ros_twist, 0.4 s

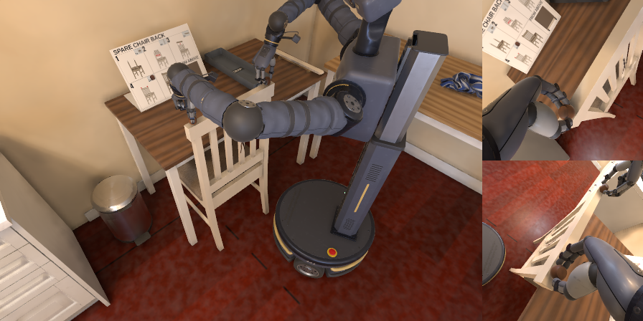R 393 -79 972, -6 -19 -98, 36 91 -20, 23, tips 15 27 124, 23 65 125, 6 66 125, -10 41 57, -22 42 51. L 558 261 972, -12 15 -98, -60 77 20, 23, tips 14 -28 124, 24 -65 125, 7 -66 125, -10 -41 57, -22 -41 52. Base. Camera 52 943 1641, 28 -61 -74, -92 -40 -2

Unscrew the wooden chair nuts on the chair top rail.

right_twist: {linear: {x: -0.001, y: -0.002, z: -0.001}, angular: {x: -0.01, y: 0.01, z: 1.88}}
right_gripper: {position: 0.008}
right_thumb: {thumb_x: 0.000, thumb_y: 0.000, thumb_z: 0.000}
right_index: {index_x: 0.000, index_y: 0.000, index_z: 0.000}
right_middle: {middle_x: 0.000, middle_y: 0.000, middle_z: 0.000}
right_ring: {ring_x: 0.000, ring_y: 0.000, ring_z: 0.000}
right_little: {little_x: 0.000, little_y: 0.000, little_z: 0.000}
left_twist: {linear: {x: -0.001, y: 0.000, z: -0.001}, angular: {x: 0.01, y: 0.00, z: 1.82}}
left_gripper: {position: 0.008}
left_thumb: {thumb_x: 0.000, thumb_y: 0.000, thumb_z: 0.000}
left_index: {index_x: 0.000, index_y: 0.000, index_z: 0.000}
left_middle: {middle_x: 0.000, middle_y: 0.000, middle_z: 0.000}
left_ring: {ring_x: 0.000, ring_y: 0.000, ring_z: 0.000}
left_little: {little_x: 0.000, little_y: 0.000, little_z: 0.000}
cmd_vel: {linear: {x: 0.000, y: 0.000}, angular: {z: 0.000}}
